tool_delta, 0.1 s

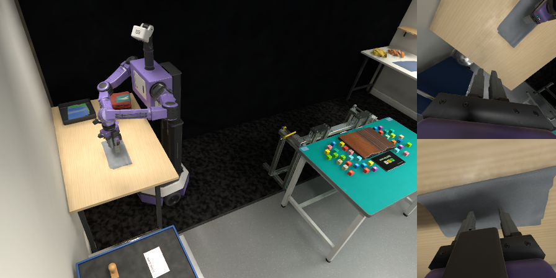R -538 1380 1441, 0 100 0, 45 -1 -89, 54. L -461 1105 1183, 0 100 0, 54 0 84, 16. Base. Camera 2219, 5 65 76, 100 -8 0

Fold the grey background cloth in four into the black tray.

R500500512 L500500500 B500500500
